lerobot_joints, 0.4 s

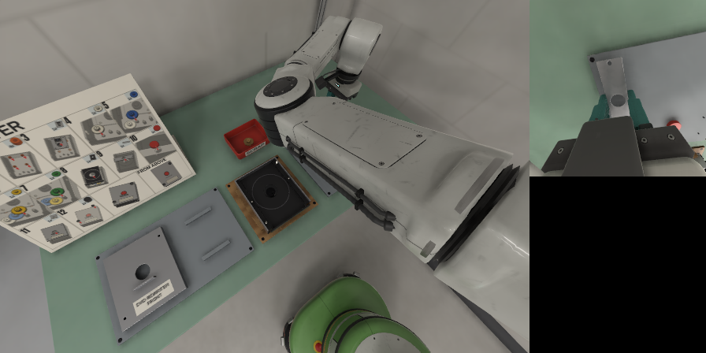R joints -4 66 84 71 -65 -88 24, 777 -324 42, 0 0 -100, -100 1 0, 35. Torso joints 511. Base. Head -34 64. Camera 493 160 542, 36 -25 -90, -57 -82 0
{"j1.pos": -4.4, "j2.pos": 65.8, "j3.pos": 83.9, "j4.pos": 71.4, "j5.pos": -65.2, "j6.pos": -87.7, "j7.pos": 24.4, "grip.pos": 38, "t1.pos": 510.9, "forward.pos": 0.0, "left.pos": 0.0, "turn_left.pos": 0.0, "pan.pos": -34.5, "tilt.pos": 64.1}

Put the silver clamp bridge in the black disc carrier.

{"j1.pos": -12.6, "j2.pos": 68.0, "j3.pos": 85.3, "j4.pos": 83.4, "j5.pos": -67.7, "j6.pos": -91.9, "j7.pos": 21.1, "grip.pos": 30, "t1.pos": 510.0, "forward.pos": 0.0, "left.pos": 0.0, "turn_left.pos": 0.0, "pan.pos": -34.5, "tilt.pos": 64.1}
